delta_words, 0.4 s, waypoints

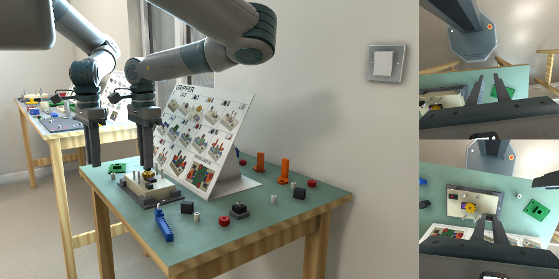R -183 303 892, 0 100 0, -57 0 82, 19. L -348 312 932, 0 100 0, -60 0 80, 28. Base. Camera 367, 0 25 97, 100 0 0

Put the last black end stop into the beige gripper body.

R down 9 cw 1 close 6 L right 0 tipaway 0 B500500500
